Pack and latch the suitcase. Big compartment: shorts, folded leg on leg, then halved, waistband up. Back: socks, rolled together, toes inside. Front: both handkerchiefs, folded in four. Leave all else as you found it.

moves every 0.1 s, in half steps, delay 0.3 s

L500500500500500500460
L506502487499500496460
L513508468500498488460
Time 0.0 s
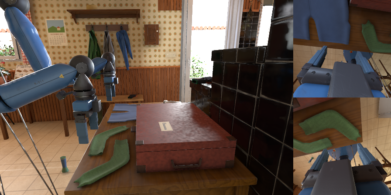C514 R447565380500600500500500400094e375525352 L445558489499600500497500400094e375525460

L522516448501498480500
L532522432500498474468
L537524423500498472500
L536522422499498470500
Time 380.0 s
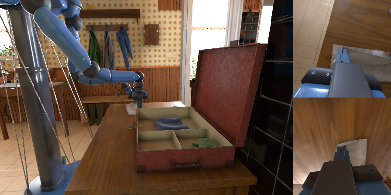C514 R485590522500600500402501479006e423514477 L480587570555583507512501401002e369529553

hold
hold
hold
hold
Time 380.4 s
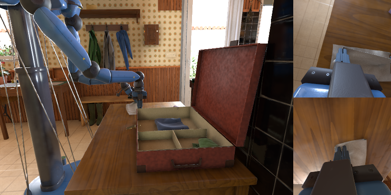C514 R485590522501600500402501479006e423514477 L480587570555583507512501401002e369529553

hold
hold
hold
hold
hold
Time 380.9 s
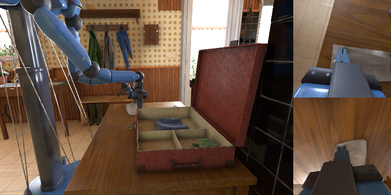C514 R485590522501600500402501479006e423514477 L480587570555583507512501401002e369529553

hold
hold
hold
hold
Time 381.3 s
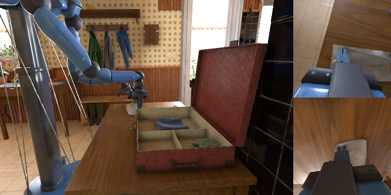C514 R485590522501600500402501479006e423514477 L480587570555583507512501401002e369529553

hold
hold
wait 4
R500504500 L502504502
R500508502498500502500 L505508503
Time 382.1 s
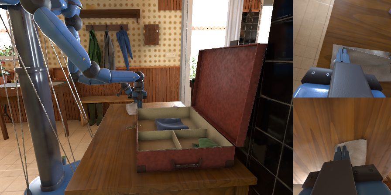C514 R485590522500600500402500479006e423514477 L480587570555583507512501401002e369529553

R502510502 L507512503
R502512502501500504500 L509514505500500502500
R503512504 L509516505
R505512503500500502500 L509514505
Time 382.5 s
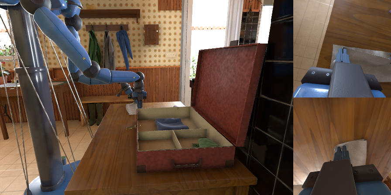C514 R485591523500600500402500479006e423513477 L480588571555583507511501401002e369529553

R502510502498500502500 L507512503
R500504502 L505508503498500502500
hold
R500500500
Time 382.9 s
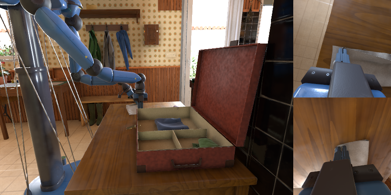C514 R486594523498600500402498479006e426511479 L482592572554584507511501401002e372530554

hold
L500500500
hold
R500500500500500500520 L500500500502500500530
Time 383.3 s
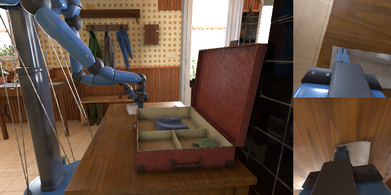C514 R486595524497600499402497479006e427510480 L483593572554584506511500401002e374530554

hold
hold
hold
hold
hold
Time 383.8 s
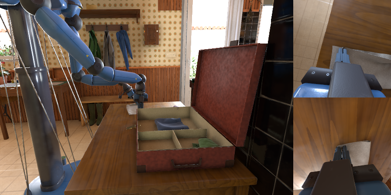C514 R486595524497600499402497479014e427510480 L483593572554584507511501401007e373530554

hold
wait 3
R510500502500500498500 L500494500
R521500505501500496500 L500486500
R529498506501500494500 L496476503
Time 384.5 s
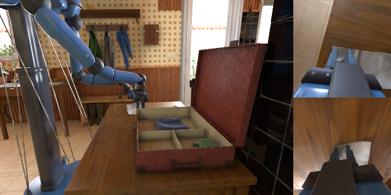C514 R486595524497600499402497479026e427510480 L483593572554584507511501401032e373530554

R529498504501500492500 L494470503
R527496506503500491500 L490466504
R521494505503500491500 L489464506
R515480504501498492500 L487466508
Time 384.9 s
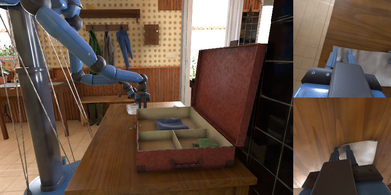C514 R491595525501600500402501479026e430507482 L482589572554584507511501401032e373530554

R504466499 L487466510
R498462498501500496500 L485466510
R498462498 L483468509
R498462498501500496500 L483468509
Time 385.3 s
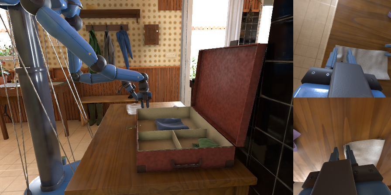C514 R495592526506600501403506478026e431506482 L480582574554584507511501401032e370529553

R498460500 L485470510
R498470500500500498500 L489476508
R500480500500500498500 L493484505
L496492503
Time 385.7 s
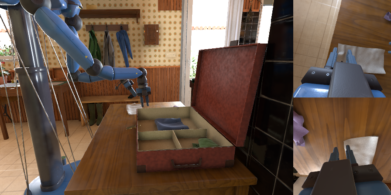C514 R495583525509600502403510478026e426511479 L476574576554584507511501401032e367529552

R500496500
hold
hold
R496500503498492500510 L503496508500498500500
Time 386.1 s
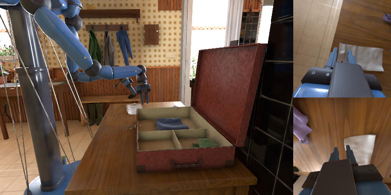C514 R495579525510599502403511478026e425512478 L475571577554584507511501401032e366529552

R491500507496482501500 L506492515498496500500
R487500510496472501500 L507490519498494500500
R485500510494466501500 L508488523500494500500
R484500513492466501500 L510486525500494502500
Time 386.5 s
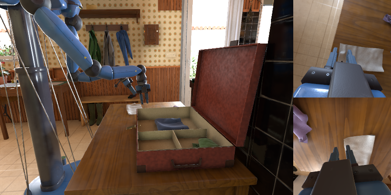C514 R494579526510599502404510474026e425512478 L475571578554584507512501401032e366529552

R484498513494466501500 L510486525500494502500
R484498513494464501500 L510486525500494500500
R484500513494464501500 L510486525500494500500
R486498512494464501500 L510486525500494502500
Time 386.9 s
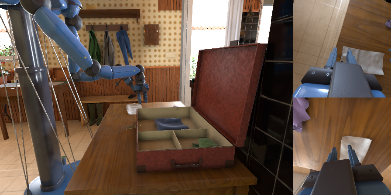C514 R491579528510600499413508451036e424512480 L477568583553585509517500401032e370529552

R486498512492466503500 L510486525500494502500
R486498512492466501500 L510486525500494500500
R486500514494464501500 L510488525500494500500
R484504517496464501500 L512490524500492500500
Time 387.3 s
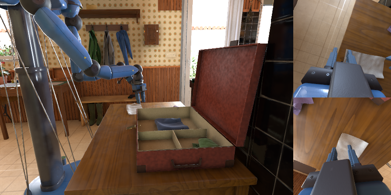C514 R488579530509600497430504428036e422512481 L479565588552585512521501402032e374530554

R483506519496464499500 L514492526500492502500
R481510523498464498500 L516492526500492502500
R484512527500466498500 L516494526500492502500
R484514527500466498500 L518494526500492502500
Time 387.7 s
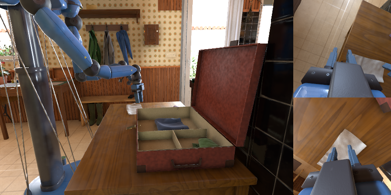C514 R485579534510599495452501412036e421512483 L482563594551585514526500404032e379530555

R484514527500464498500 L518494526500492502500
R484514527500464498500 L518494526498492502500
R484514527499464496500 L518494526498492500500
R484512527499464496500 L518496526500492500500
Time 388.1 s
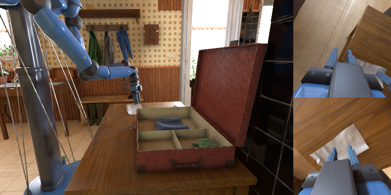C514 R481582539512599497478500403036e419512485 L486562600548586517532501405032e385529558

R484512525500466498500 L518494526500492502500
R487510522502474498500 L513496520500494502500
R492508515500482498500 L508496513500496500500
R495504507500490500500 L503498506500498500500
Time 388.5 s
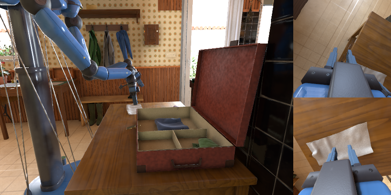C514 R478585545515599501505500400036e417512487 L490561606547586519538501407032e390528561

hold
L500498500
hold
R500502500
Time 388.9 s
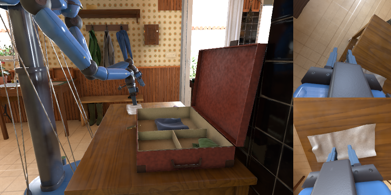C514 R476587548516599503517500401036e416512488 L491560608545587520540501408032e394528563

R498516500
R496530501
R496536499
R498532498
R498518500 L500500500
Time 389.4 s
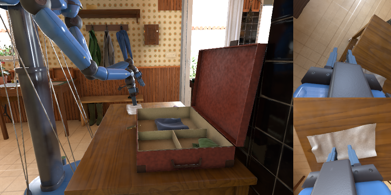C514 R476588548515599503517500401036e416512488 L491560608545587521540501408032e394528563

R500506500
hold
hold
hold
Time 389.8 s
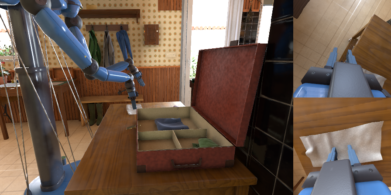C514 R475595548515599503517500401036e417510489 L491560608545587521540501408032e394528563

hold
R500502500
hold
R498502500
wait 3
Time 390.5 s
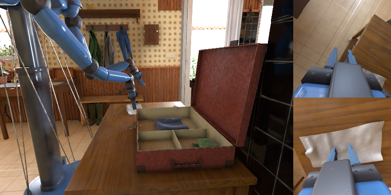C514 R475595548515599503517500401036e418510490 L491560608545587521540501408032e394528563

R500502498500500500490
R500502498500500500490
R500502500500500500490
hold
R500502498500500500490
R500502498500500500490
R498502500500500500491
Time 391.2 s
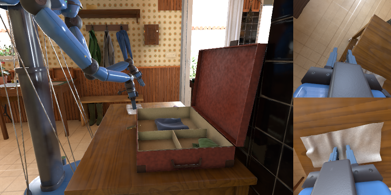C514 R475595548516599503517500401026e418510490 L491560608545587521540501408032e394528563

R498502500500500500492
R500502500500500500495
hold
hold
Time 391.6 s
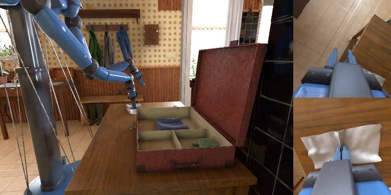C514 R475595548516599503517500401007e417510490 L491560608545587521540501408032e394528563

hold
hold
hold
hold
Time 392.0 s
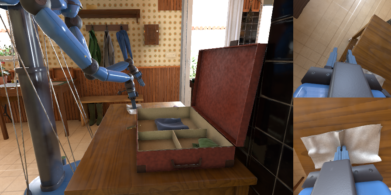C514 R475595548515599503517500401002e418510490 L491560608545587521540501408032e394528563

hold
R500488498
R500474498500500498500
R500458498499500496500
R500448500499500496500
R500446500499500496500
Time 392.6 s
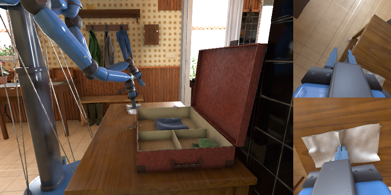C514 R475593548516599503517500401002e417511489 L491560608545587520540501408032e394528563

R500446500501500496500
R500448498
R502446500500500498500
R502446500499500496500
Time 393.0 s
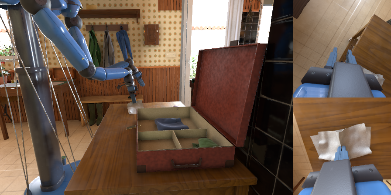C514 R476582548519598503517500401002e414514486 L491560608545587520540501408032e394528563

R502448500499500496500
R500448500499500496500
R500448502
R500458502500500498500
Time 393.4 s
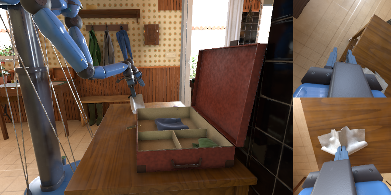C514 R476570548522598504517500401002e412515485 L491560608545587520540501408032e394528563

R502470500500500498500
R500486500
R500496500
hold
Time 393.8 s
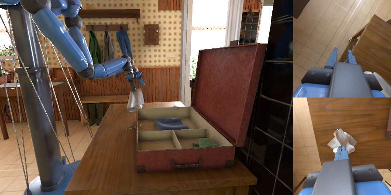C514 R476560548524597504517500401002e412515485 L491560608545587520540501408032e394528563

hold
hold
hold
hold
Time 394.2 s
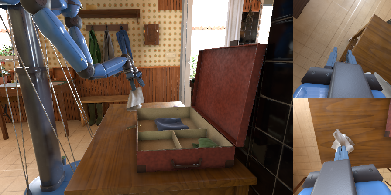C514 R476559548524597504517499401002e412515485 L491560608545587520540501408032e394528563

hold
hold
hold
hold
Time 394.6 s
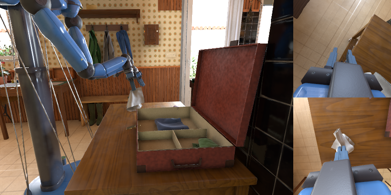C514 R476559548524597504517499401002e412515485 L491560608545587520540501408032e394528563

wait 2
R501510492
R501522480500500502500
R504530471
R505534467501500504500
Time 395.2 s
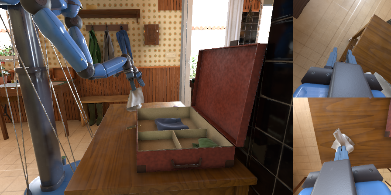C514 R476559548524597504517499401002e412515485 L491560608545587520540501408032e394528563

R504540463499500504500
R504540463499500504500
R505542465
R503542467500500502500
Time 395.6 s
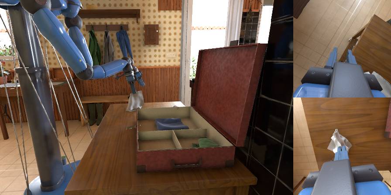C514 R477566542522598504517500401002e412517481 L491560608545587520540501408032e394528563

R505540467501500504500
R505542465
R505540465505500503500
R503538467509500505500
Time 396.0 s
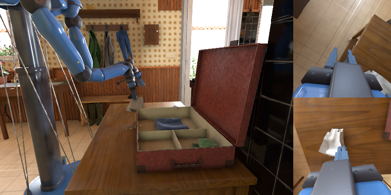C514 R478575535519598503517500401002e410520476 L491560608545587520540501408032e394528563

R505538467513500504500
R506536471515500504500
R503530477512500502500
R503520483508500501500
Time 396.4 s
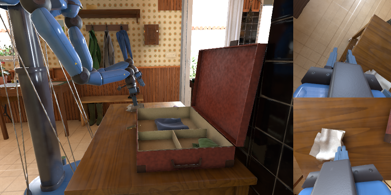C514 R479584527516599506517504402002e409522471 L491560608545587520540501408032e394528563

R503510491504500501500
hold
R500498500
hold
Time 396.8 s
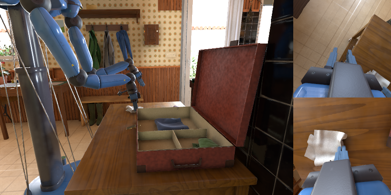C514 R480591522514598515517513402002e408523466 L491560608545587521540501408032e394528563

hold
R500498500500500500528
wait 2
R500500500
hold
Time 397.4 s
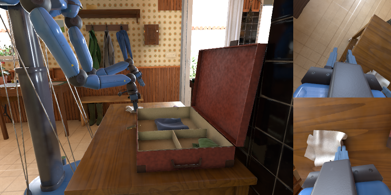C514 R480591522513598516517514402002e408523466 L491560608545587521540501408032e394528563

hold
hold
hold
R495484493498500498500
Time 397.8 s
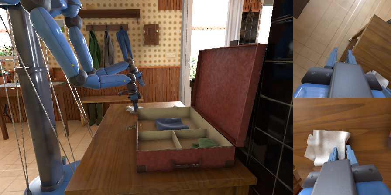C514 R480591522513598516517514402030e408523466 L491560608545587520540501408032e394528563

R491466483495500497500
R486454472493500497500
R482450462493500497500
R481456452493500495500
R477464445495500495500
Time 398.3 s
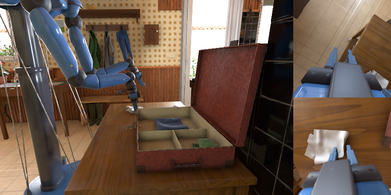C514 R480587520515598514517512402030e406524465 L491560608545587520540501408032e394528563

R479468441495500495500
R478466439495500495500
R480466438495502495500
R481466440495502495500
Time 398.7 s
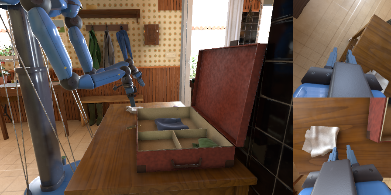C514 R475578510518598510518507402030e399527459 L491560608545587520540501408032e394528563

R481466440495500495500
R479468443495500495500
R483476454495500497500
R489484469
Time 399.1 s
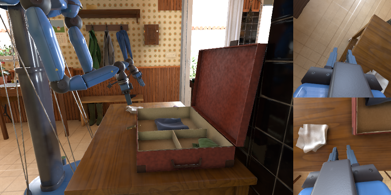C514 R471570496523597507517503402030e391529452 L491560608545587520540501408032e394528563

R496492484498500498500
hold
R500500500
hold
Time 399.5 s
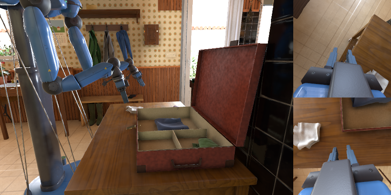C514 R468564486526597505518500402030e385530448 L491560608545587521540501408032e394528563

R500500498500502502520
R501498496504508501500 L500500490500502500500
R505498491510514502500 L499502480500504500500
R508500485515522504500 L500504474500504500500
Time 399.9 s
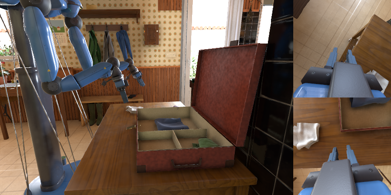C514 R468564486526596504517500402030e384530448 L491560608545587520540501408032e394528563

R511498480517528503500 L499506468500506498500
R511498480517530503500 L498506464500506498500
R511498480519530505500 L498506464502506498500
R513498480519528505500 L499506466502506498500
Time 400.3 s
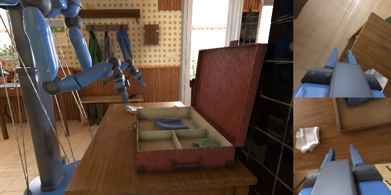C514 R469564483524597509504508400050e384530448 L491561604546587519538501407032e393528562

R513498480519528503500 L499506466500506500500
R511498482517528503500 L499506466500508500500
R511498482517530505500 L499506466500508498500
R513496482519530505500 L499506466500506498500
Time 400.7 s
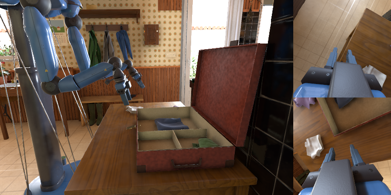C514 R472564479524596517481522404050e384530448 L491562596548586518533501406032e389529559

R511496480519528503500 L498506464500506498500
R511498480517528503500 L498506464500506498500
R511498480517528505500 L499506466500506500500
R511498482520526509500 L499508466500506500500
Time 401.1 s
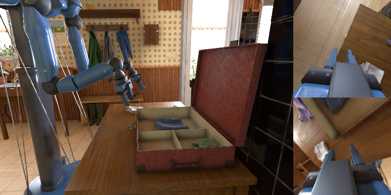C514 R474563475525593525460534415050e384530447 L491564588550585515528501404032e386529557

R510500484520522511500 L498510464500506498500
R508500487521518517500 L498512464500506498500
R508500489523514521500 L498512464500508500500
R508498489523512521500 L496514464500508500500
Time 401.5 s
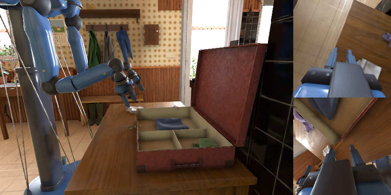C514 R477563471526591533442542430050e384530447 L491566580551585513524501403032e384529556

R508498489523512521500 L498516462500506500500
R506498489524512523500 L498516464500506500500
R506498487524512523500 L498514464500506500500
R508498489524512523500 L498514464500506500500
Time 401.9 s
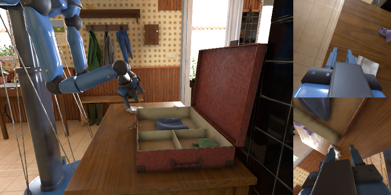C514 R478563468516587546428543445050e391529446 L490569572552585511519501402032e381530555

R508498489523512521500 L498516464500506498500
R508496489523512521500 L498516464500506498500
R508496489524512523500 L498514462500506500500
R508496489524512523500 L498514464500506500500
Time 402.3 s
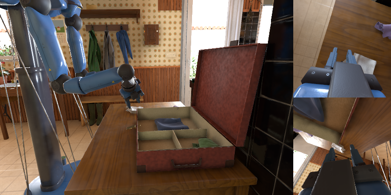C514 R480563466507579561417538460050e398528444 L490572564553585509515501401032e380530555

R508498489523512521500 L498516464500506500500
R508496489523512521500 L498516464498506500500
R510496488524512523500 L498514462498506498500
R510496488524512523500 L498514462500506498500
